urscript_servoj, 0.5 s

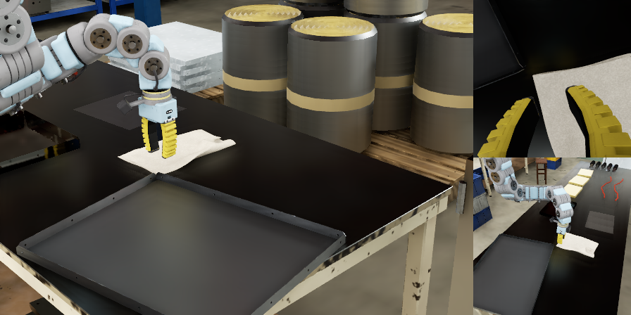R joints -2 4 -32 33 -79 -39 -43, 498 35 51, 0 0 -100, -7 100 0, 36. Torso joints 289. Camera -415 -1233 729, 61 67 -41, 73 -68 -2
servoj([-0.0369, 0.0741, -0.5629, 0.5692, -1.3725, -0.6761, -0.7433])
rq_move(154)
set_torso([0.289])

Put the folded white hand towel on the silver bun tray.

servoj([-0.0032, 0.0740, -0.5617, 0.5694, -1.3690, -0.6768, -0.6559])
rq_move(157)
